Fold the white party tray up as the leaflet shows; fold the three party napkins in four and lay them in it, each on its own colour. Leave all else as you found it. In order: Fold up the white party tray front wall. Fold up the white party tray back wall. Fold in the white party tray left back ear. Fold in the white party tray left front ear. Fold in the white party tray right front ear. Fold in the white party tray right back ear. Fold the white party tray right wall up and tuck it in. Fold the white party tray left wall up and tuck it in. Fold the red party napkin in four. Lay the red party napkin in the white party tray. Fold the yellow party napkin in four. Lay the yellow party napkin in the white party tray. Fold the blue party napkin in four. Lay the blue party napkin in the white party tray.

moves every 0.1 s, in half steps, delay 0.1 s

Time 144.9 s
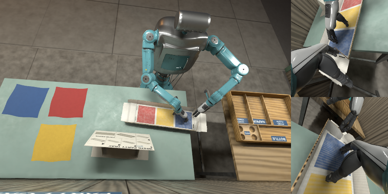C564 R610813355497600495590501456095t519492623i521606624m506599627e537764415 L652802369519596520566473570096t515512623i521392623m504393625e709732425

R452430508506510502500m498509499 L518468492496512504500
R436440508508512502500m498509499 L512466496496516504500
R426450508508512500500 L508468496496516504500
R424464510506514500500m500502499 L504478494496516504500
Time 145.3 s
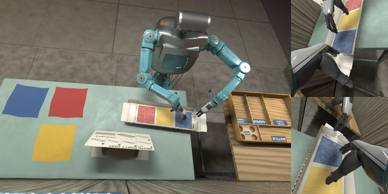C564 R601798357496600499587503450096t516488623i521606624m504604626e528762414 L656796367517597516571477566096t515512623i521394624m504393625e712729428

R426476512504514502500 L500490490498514504500
R428484516504516502500 L494498486498514504500
R428490520504516502500 L486502482498516504500
R424492524504518502500 L478504480498516504500
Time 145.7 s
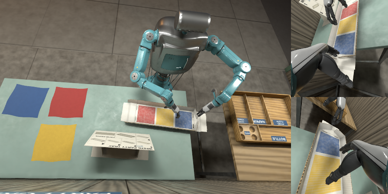C564 R585792360496600503581505442096t516488623i521606624m504606625e515762417 L656793365515598512579480558096t515512623i521394624m504393625e712729427

R420494526502518502500 L474504478498516504500
R418494530502518502500 L470504476498516504500
R418492534502516502500 L468502476496516504500
R418492538502516502500 L464502476496516504500
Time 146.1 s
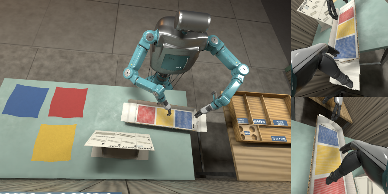C564 R569790365495600505573507432096t516488623i521606624m504606625e502763424 L651793360514599509586484549096t515512623i521394624m504393625e707731423

R418494540502518502500 L462504474498516504500
R418496542504518502500 L462504476498516504500
R420496544504518502500 L464502478498516504500e468502476
R424496548502516502500 L466504484496514504500
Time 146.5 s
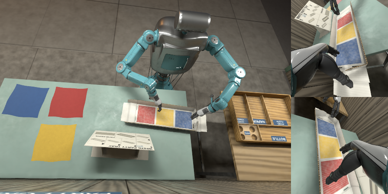C564 R551788374495600506563508423096t516488623i521606624m504606625e488762434 L643794355512599506591487538096t515512623i521394624m504393625e701733417

R426496550502516502500 L466506486496512504500
R430500548502518502500 L464512490496510502500
R432502546504518502500e442456566 L462516488494510502500
R432506552504520500500e440442572 L462522488494510502500
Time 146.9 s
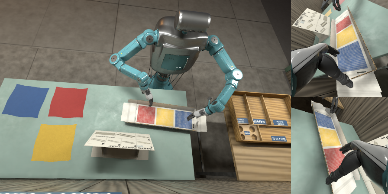C564 R536788384495600508553510416096t516488623i521606624m504606625e475757448 L635795352510600502595490530096t515512623i521394624m504393625e695734413

R430510560504524500500 L464526490496510502500
R430520570504526502500 L472528492496508500500
R434526572502526502500 L482526494494508500500
R444532566502526502500 L490530500
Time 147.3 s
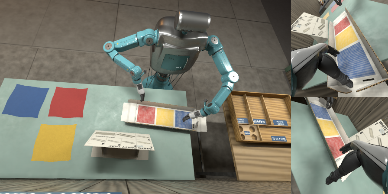C564 R521790397496599511538512408096t516488623i521606624m504606625e462741465 L628800350508600498597492524096t515512623i521394624m504393625e688738410

R456538554504522502500 L494532502
R470550530504518500500 L496538500
R480558508502512500500 L498540500
R490558498502506500500 L498534500
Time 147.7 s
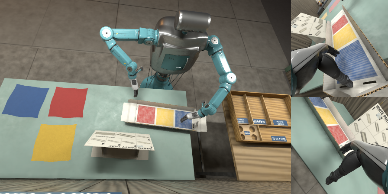C564 R512798408497599513523514404096t516488623i521606624m504606625e458716469 L627807350508600496597493522096t515512623i521394624m504393625e686741410

R496550494502504500500 L498524500
R500530494500502500500
L500504500
hold
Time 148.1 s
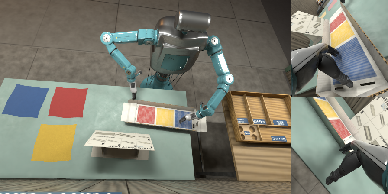C564 R511808407498599514519514403096t516488623i521606624m504606625e459729471 L626812349508600496597493522096t515512623i521394624m504393625e684744411

hold
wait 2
L502498502
hold
hold
